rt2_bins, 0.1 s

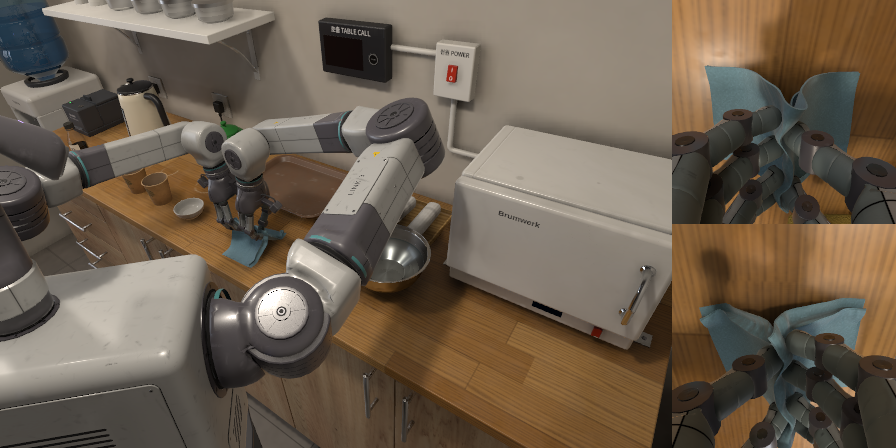R 575 -178 65, 12 7 -99, -76 65 -4, 0, tips 0 -9 146, 12 9 146, -12 5 148. L 612 -134 67, -5 -13 -99, 77 -64 4, 0, tips 0 8 146, 12 -10 146, -12 -7 148. Camera -274 -305 727, 78 -6 -62, -14 -99 -8

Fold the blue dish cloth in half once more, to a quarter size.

0 131 133 139 125 125 144 254 128 128 128 128 128 128 128 128 128 127 136 140 125 126 147 255 128 128 128 128 128 128 128 128 128
